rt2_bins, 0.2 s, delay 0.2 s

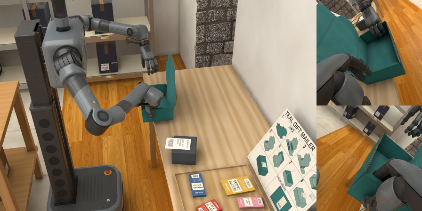R 428 -103 843, -1 0 -100, 0 100 0, 4, tips 16 39 122, 25 59 124, 6 60 124, -14 60 120. L 448 230 942, 0 1 -100, -36 93 1, 72, tips 17 -2 124, 28 -91 125, 6 -91 125, -17 -91 121. Base. Camera 320 -1680 2021, 8 81 -57, 99 -12 -3

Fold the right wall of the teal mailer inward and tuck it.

0 128 128 128 128 128 128 255 128 128 128 128 128 128 128 128 128 128 128 128 128 128 128 128 128 128 64 128 128 128 128 128 128 128 128 128 128 128 128 130 128 128
